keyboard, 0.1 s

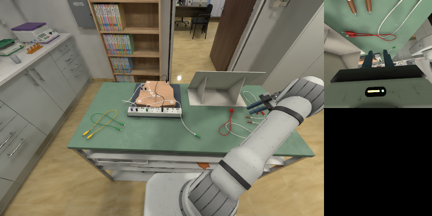R 527 569 496, -72 69 1, -10 -10 -99, 30. Base. Head 0 48. Camera 690, 0 74 67, 100 0 0

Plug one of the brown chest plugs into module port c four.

> d17 f11 s1 i2 e1 j2
